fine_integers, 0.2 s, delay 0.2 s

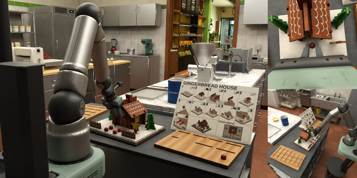R 559 140 107, 49 -6 -87, -11 -99 1, 20. Base. Camera -562 -598 525, 85 49 -20, 50 -87 1
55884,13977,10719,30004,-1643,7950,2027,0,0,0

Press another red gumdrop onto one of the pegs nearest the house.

57093,17311,6973,30022,-1655,8007,26,12,-12,1
